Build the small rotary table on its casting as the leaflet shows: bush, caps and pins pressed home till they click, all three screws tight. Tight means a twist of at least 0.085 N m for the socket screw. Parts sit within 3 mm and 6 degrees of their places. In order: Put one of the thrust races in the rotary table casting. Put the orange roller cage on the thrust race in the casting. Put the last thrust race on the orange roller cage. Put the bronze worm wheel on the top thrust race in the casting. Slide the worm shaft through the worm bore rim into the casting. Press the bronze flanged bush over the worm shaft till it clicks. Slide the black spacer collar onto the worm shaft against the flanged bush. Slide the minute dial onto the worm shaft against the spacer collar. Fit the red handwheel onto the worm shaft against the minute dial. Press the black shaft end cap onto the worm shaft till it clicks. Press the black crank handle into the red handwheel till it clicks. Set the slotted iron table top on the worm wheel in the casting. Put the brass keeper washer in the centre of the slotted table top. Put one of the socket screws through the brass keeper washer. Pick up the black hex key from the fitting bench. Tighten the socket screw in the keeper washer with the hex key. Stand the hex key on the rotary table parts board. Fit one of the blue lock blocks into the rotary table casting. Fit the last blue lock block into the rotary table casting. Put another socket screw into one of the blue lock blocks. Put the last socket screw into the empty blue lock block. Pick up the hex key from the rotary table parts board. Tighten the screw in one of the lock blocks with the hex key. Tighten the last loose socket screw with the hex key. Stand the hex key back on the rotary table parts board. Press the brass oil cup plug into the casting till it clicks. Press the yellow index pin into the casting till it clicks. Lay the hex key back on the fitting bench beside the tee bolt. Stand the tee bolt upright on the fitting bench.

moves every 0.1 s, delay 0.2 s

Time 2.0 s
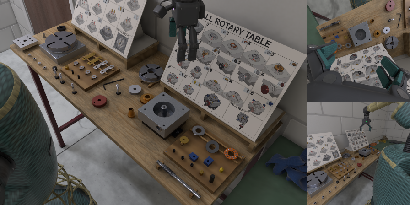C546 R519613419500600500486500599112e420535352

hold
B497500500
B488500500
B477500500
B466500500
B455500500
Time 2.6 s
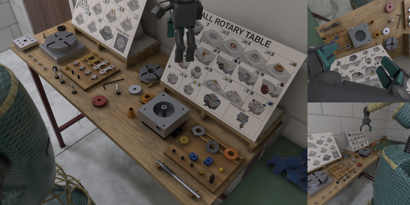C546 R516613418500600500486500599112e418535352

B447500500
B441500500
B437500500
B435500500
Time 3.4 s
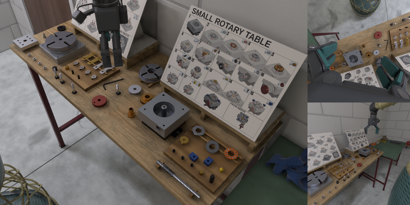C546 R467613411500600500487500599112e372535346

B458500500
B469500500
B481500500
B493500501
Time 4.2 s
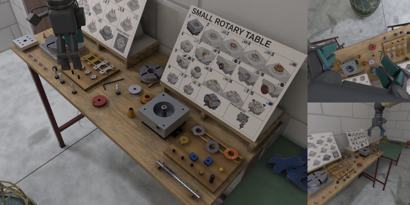C546 R444613410500600500485500599112e346535342

B501500551
B501500560
R499500502 B500500566
B500500572
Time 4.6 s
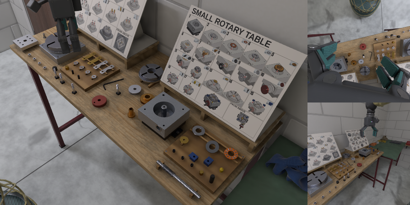C546 R437613431500600500472500596112e349535349

B500500576
B500500577
B500500576
B500500573
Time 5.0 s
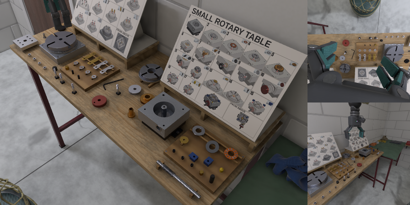C546 R419613462500600500451500587112e351535363

B500500568
B500500563
B500500556
B500500545
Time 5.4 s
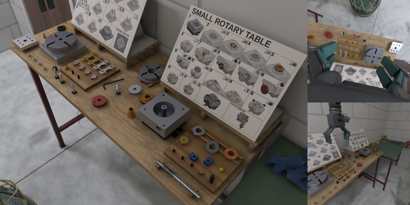C546 R396613488500600500434500575112e351535376

R501499499 B500500534
B500500524
R501500499 B500500512
R501500499
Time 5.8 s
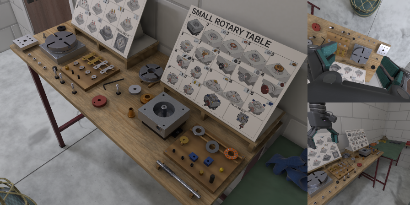C546 R380613500500600500425500566112e350535385

hold
hold
hold
hold
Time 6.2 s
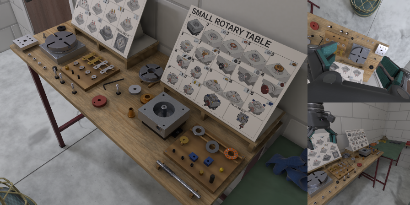C546 R379613501500600500424500565112e350535386

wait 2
Re500495501
Re500492502
R500501500e500490502
Re501490502
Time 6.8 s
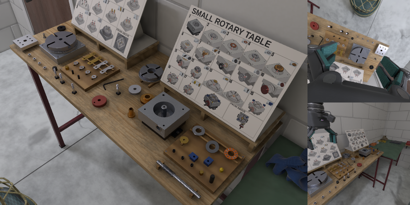C546 R379612501500600500424500565112e350535386

Re501488502
R499500500e501486503
Re500485504
Re501484504
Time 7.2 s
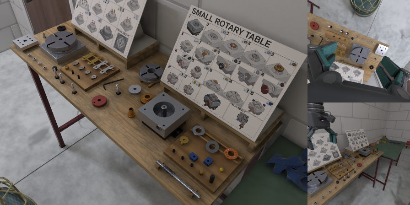C546 R379613501500600500424500565112e350530387

Re501483504
Re501482505
Re501482505
Re501482505
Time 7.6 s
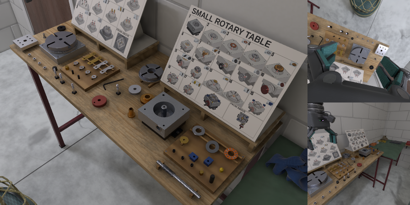C546 R379613501500600500424500565112e350523389

Re501482506
Re502482506
Re502482506
Re501482507
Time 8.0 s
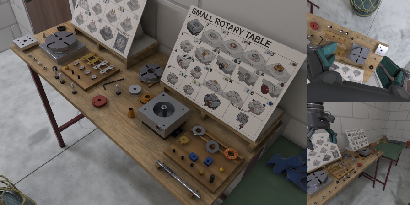C546 R379613501500600500424500565112e351515391

Re501482507
Re502483507
Re502483507
Re502483508
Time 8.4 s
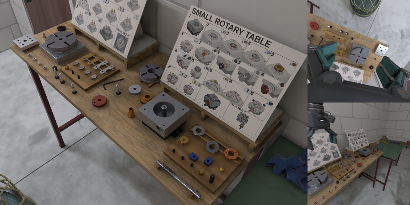C546 R379613501500600500424500565112e352507394

R500500500e502483508
Re502483508
R500499500e502483508
Re501486507
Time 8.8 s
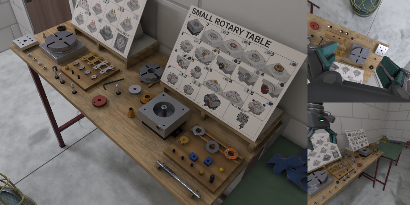C546 R379613501500600500424500565112e352500398

Re501490505
R500499500e501493503
Re501494502
hold
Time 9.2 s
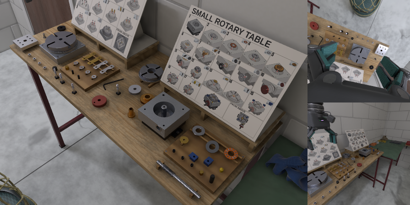C546 R379613501500600500424500565112e353494401

Re500497501
hold
hold
hold
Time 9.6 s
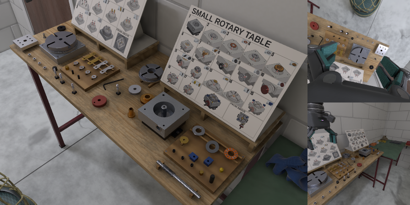C546 R379613501500600500424500565112e354492402

hold
R504501497e507499498
R509504494500501500500e516499495
R519509488500502500500e525500493
R527513483500502500500
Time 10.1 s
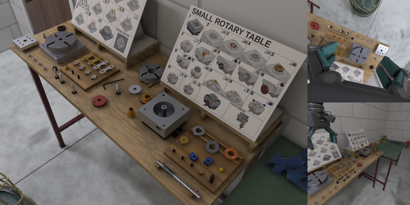C546 R380613501500600500424500565112e355492401

R531515481500502500500
R531515480500503500500
R532514480500503500500
R533514479500503500500
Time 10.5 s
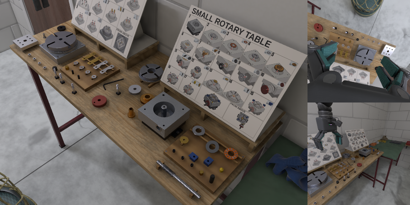C546 R390618494500600500426500567112e364492399

R533515479500503499500
R533516478500503499500
R533515480500503499500
R533514480500503500500
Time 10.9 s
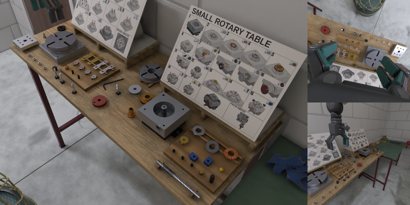C546 R405625485499600500429499571112e373493396

R532515480499503500500
R533515479499503499500
R533515480500503499500e522506495
R532515481500503499500
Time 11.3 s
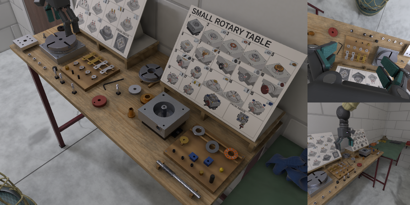C546 R419632476499600500432499574112e382494394

R534516480500503499500
R534516480500503500500
R532515480500503500500
R532515480500503499500
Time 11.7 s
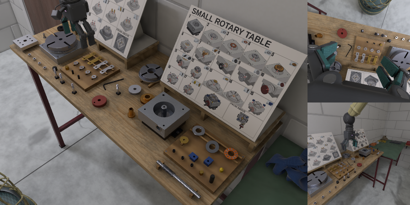C546 R434639467500600500436500577112e392497392

R533515480500503499500
R532515480500503499500
R531515480500502499500
R528514482500502499500
